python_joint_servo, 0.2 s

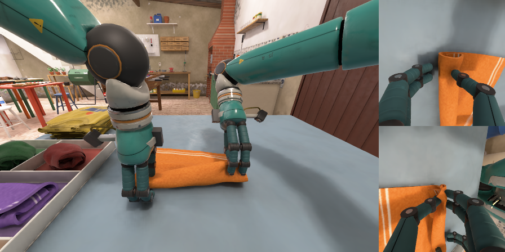R joints 85 26 -81 50 -67 105 41, 437 -100 47, -63 1 -78, -78 1 63, 3, tips 0 -8 145, 12 12 148, -12 10 148. L joints 102 44 -108 110 -99 57 90, 416 88 24, 12 1 -99, 99 -1 12, 35, tips 0 27 146, 12 -26 146, -12 -26 146. Torso joints 481. Base. Head 0 24. Camera 200 0 250, 91 0 -41, 0 -100 0
right.servo_j([1.478, 0.459, -1.411, 0.870, -1.162, 1.833, 0.718])
right.gripper.move(0.003)
right.move_thumb(0.000, -0.008, 0.145)
right.move_index(0.012, 0.012, 0.148)
right.move_middle(-0.012, 0.010, 0.148)
left.servo_j([1.789, 0.761, -1.886, 1.919, -1.727, 0.988, 1.562])
left.gripper.move(0.035)
left.move_thumb(0.000, 0.027, 0.146)
left.move_index(0.012, -0.026, 0.146)
left.move_middle(-0.012, -0.026, 0.146)
torso.move(0.481)
base.move(0.000, 0.000, 0.000)
head.move(0.000, 0.422)

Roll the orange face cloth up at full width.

right.servo_j([1.483, 0.477, -1.414, 0.919, -1.179, 1.798, 0.746])
right.gripper.move(0.000)
right.move_thumb(0.000, 0.002, 0.141)
right.move_index(0.012, 0.002, 0.144)
right.move_middle(-0.012, 0.001, 0.144)
left.gripper.move(0.036)
left.move_index(0.012, -0.026, 0.147)
left.move_middle(-0.012, -0.026, 0.147)
